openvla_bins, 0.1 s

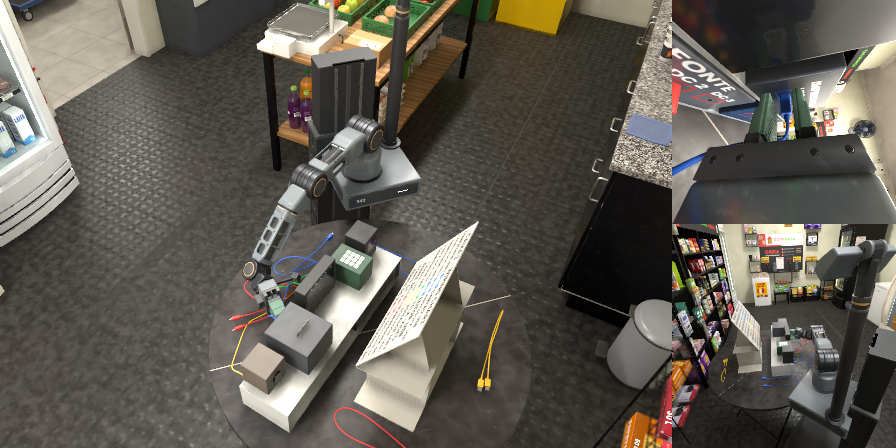R -169 275 1676, 47 64 -60, 0 -68 -73, 22. Base. Camera 1535, 1 -70 -72

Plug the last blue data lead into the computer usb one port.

127 121 130 131 129 127 60 128 128 128
